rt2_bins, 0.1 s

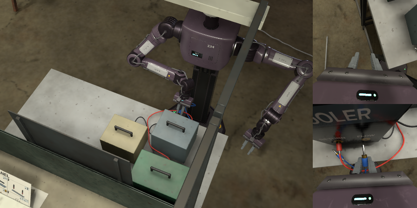R 296 -53 97, 39 -4 -92, -8 -100 1, 17. L 432 386 155, 37 -17 -91, -42 -91 0, 35. Base. Camera 1442 221 2046, -50 -19 -85, -36 93 0

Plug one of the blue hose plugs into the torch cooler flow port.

0 129 125 121 128 128 128 254 128 128 128 128 128 128 174 128 128 128
